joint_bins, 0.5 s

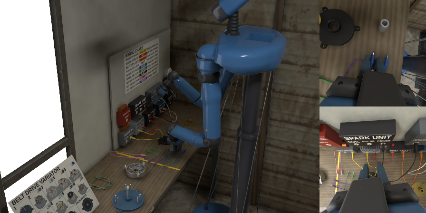R joints -15 9 122 -2 -98 3, 545 -104 269, 53 10 -84, 18 -98 0, 26. L joints -21 -14 101 29 -76 -73, 322 9 20, 0 -50 -87, -100 0 0, 20. Torso joints 788. Base. Camera -463 1941 1256, 39 -82 -41, -90 -43 1

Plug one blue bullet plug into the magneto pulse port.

128 128 128 128 128 128 70 128 128 126 128 130 127 54 128 128 128 128
